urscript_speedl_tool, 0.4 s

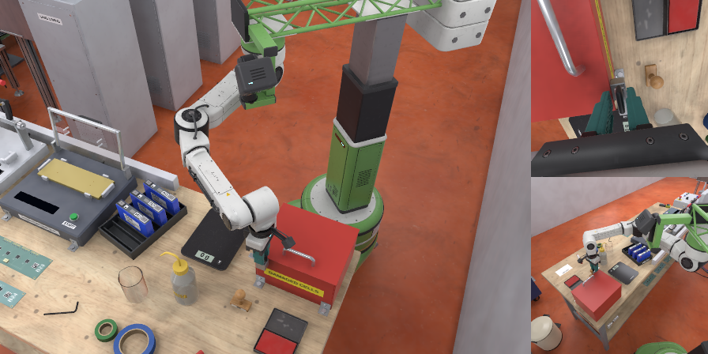R -14 1104 749, 0 100 0, -42 0 -91, 24. Camera 1271, 0 72 69, 100 0 0

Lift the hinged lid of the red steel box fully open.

speedl(in_tool([0.000, 0.001, -0.012, 0.00, 0.00, 0.00]), a=5)
rq_move(190)
